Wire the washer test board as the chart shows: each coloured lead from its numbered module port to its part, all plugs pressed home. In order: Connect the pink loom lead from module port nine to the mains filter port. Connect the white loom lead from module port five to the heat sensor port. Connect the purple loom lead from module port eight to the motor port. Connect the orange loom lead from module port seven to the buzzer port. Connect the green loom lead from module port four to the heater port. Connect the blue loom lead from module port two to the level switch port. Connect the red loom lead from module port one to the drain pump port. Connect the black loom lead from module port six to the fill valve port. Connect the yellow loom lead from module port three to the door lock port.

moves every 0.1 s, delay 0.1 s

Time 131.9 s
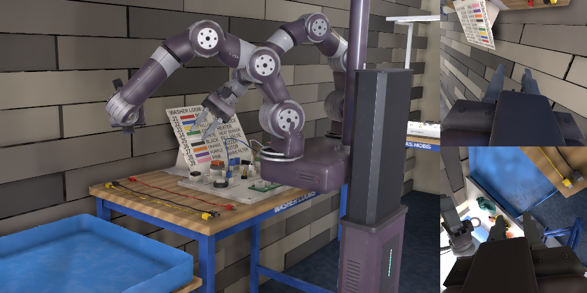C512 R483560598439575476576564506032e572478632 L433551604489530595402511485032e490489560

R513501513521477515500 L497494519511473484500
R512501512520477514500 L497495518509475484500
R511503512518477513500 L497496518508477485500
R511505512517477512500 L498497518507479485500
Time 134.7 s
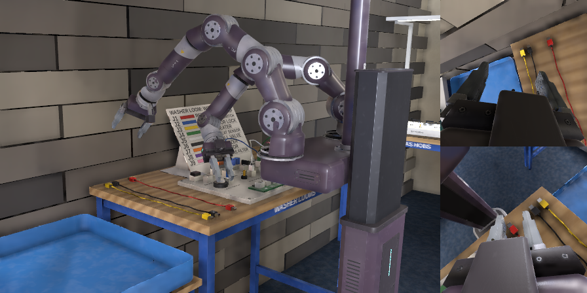C512 R505597607529567431407501463032e537509646 L419566650449578536583535542085e499483599

R505509502503481504500 L498505506509488488500
R505508503504481504500 L499506505508489488500
R504507503504481503500 L499505504508489488500
R504507503505480503500 L499504504509488488500
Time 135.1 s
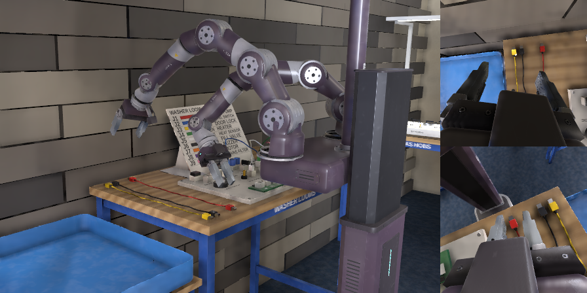C512 R506600608541571444420499440032e534513643 L418569652456582537580516558085e496486600

R503507503504482503500 L499504505508489488500
R503507501502489502500 L498504506504494493500
R502507500501496501500 L498505506501498498500
R502504500 L499502504
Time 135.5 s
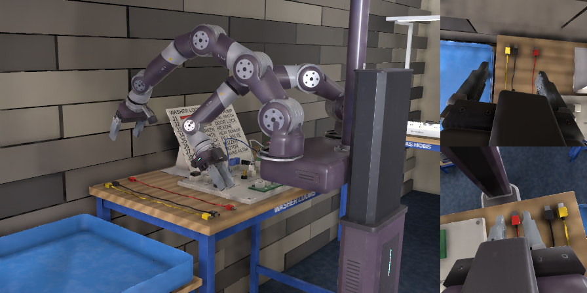C512 R507604609550575457435500424032e532518638 L416572654463584539572500569085e491490602

hold
hold
hold
hold
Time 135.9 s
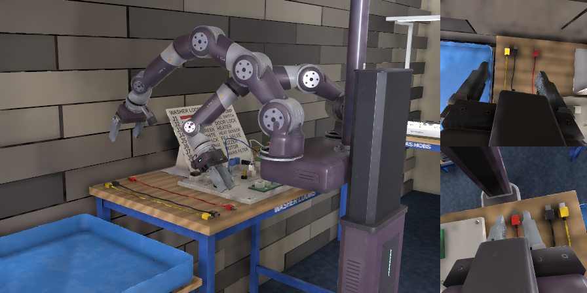C512 R507605609550575457435500424032e532518638 L416572655463584539572500569085e491490602

hold
R503509499497500496503
R505517498493500492500
R505520498492500491497
R505519499492501492500
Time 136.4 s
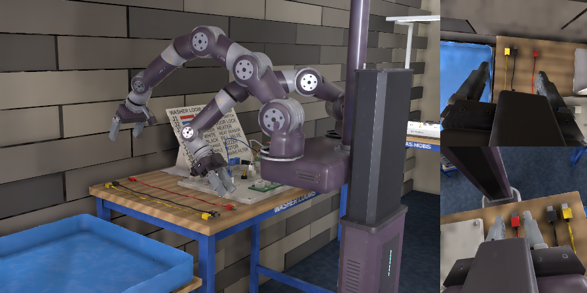C512 R508609608556568452435500424035e528529639 L416572655463584539572500569085e491490602

R504516500495501495500 L502499500
R502513500
R502510500500500500500
R502507500
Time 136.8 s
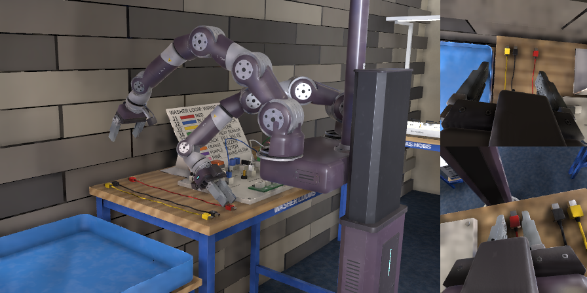C512 R508616608559562448434500425030e527537640 L416572655463584539572500569085e491490602

R501504500
R500502500
hold
hold
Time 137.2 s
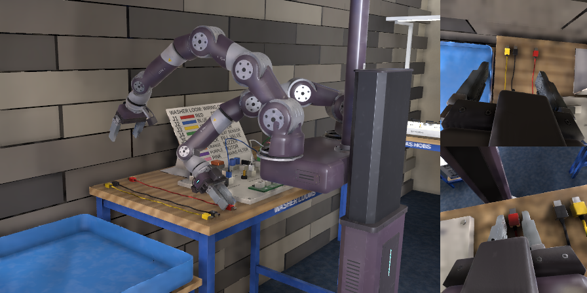C512 R508618608560562448434500424030e527539640 L416572655463584539572500569085e491490602

R502500500500500500470
hold
hold
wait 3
R501488502 L500501502500500500460
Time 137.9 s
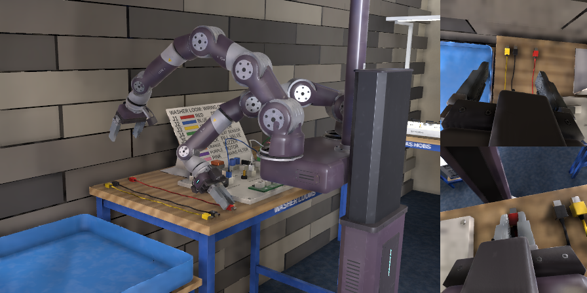C512 R508618608560561448434500424017e527539640 L416572655463584539572500569085e491490602

R499474503 L500504505500500500460
R497463505502502502500 L500506507500500500460
R497458506504504504500 L500507507501500501476
R496453509505505504500 L499509510501498502500
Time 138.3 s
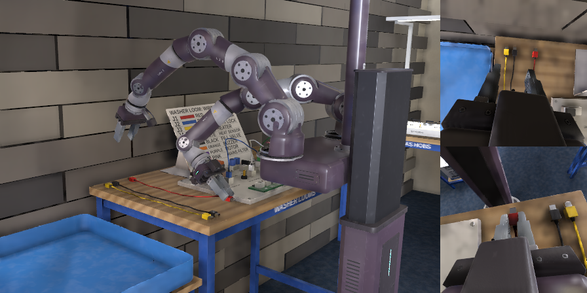C512 R507609609558563448433500426017e528530641 L415574657463584539572500569045e490492603

R495451513505505504500 L499512512502496502500
R495453519505505504500 L497517516502495503500
R496456525505505504500 L496520518502495503500
R499462532504505504500 L497523521502495503500
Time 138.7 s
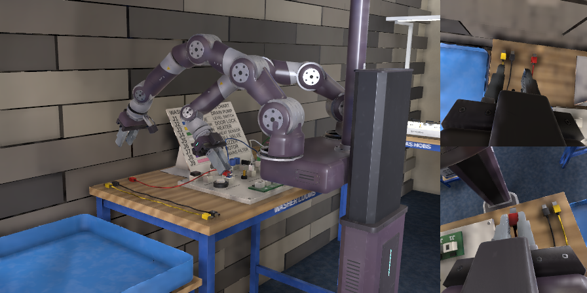C512 R505587616548572449426501432017e536506646 L414581663458582539568500573032e488499609

R504470537505505504500 L500525524502495503500
R512479541505505504500 L503524525502495503500
R519487542505504504500 L507523525503495503500
R519494536505504504500 L510522527503495503500
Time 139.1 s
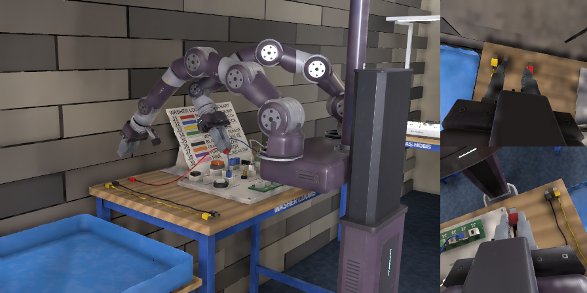C512 R507575633538578450421500439017e545493654 L414592673452579538562500578032e487508617

R515498527505504503500 L512522527502495503500
R508498515504503502500 L511519523502495503500
L508513517502496503500
R501499500 L505506509502497502500
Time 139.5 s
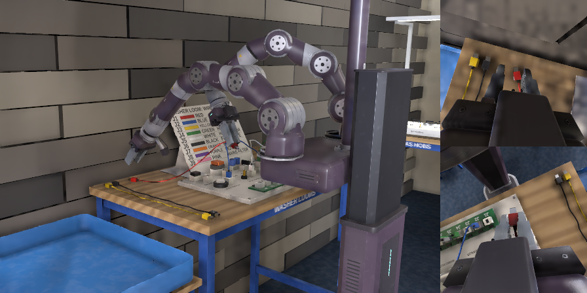C512 R513574642532582453418500443017e550489656 L418602684447576537557500582032e491519623

L503501502501499501500
hold
hold
hold
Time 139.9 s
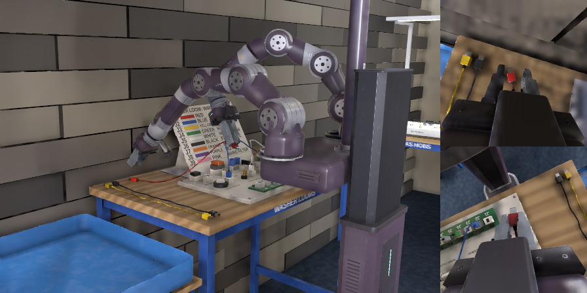C512 R512574642533582453418500443017e550489656 L419603686445575537555500583032e491521623

hold
hold
L501499499
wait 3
L502505500501498502505
L503510501502496504500
L503511502502496505500
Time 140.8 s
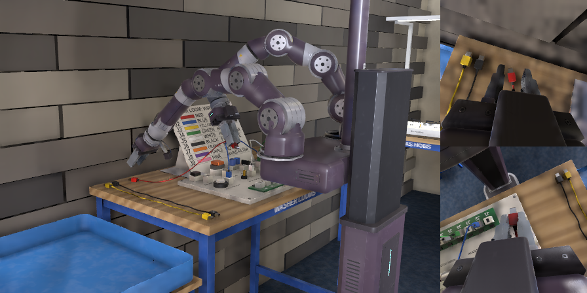C512 R512574642533582453418500443017e550489656 L419604685444574536554500584032e492523623

L503512501502496505497
L503516500504494506500
L502520499504492508500
L503518499503495506500e510533499
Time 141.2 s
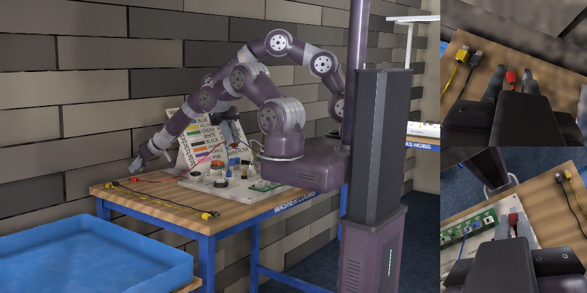C512 R512574642533582453418500443017e550489656 L419610686436569535548500588034e497536622

L503514500
L501510500
L500506499
L501503499e499502502
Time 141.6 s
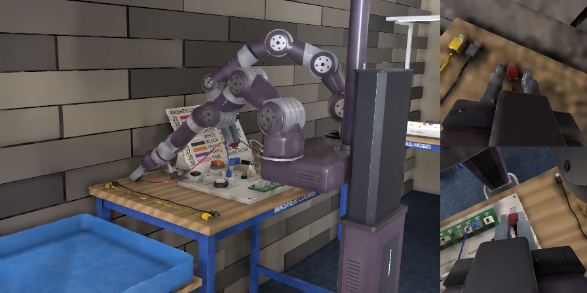C512 R512574642533582453418500443017e550489656 L420618686431564534544500590034e500546621

L501502499e498500502
hold
hold
hold
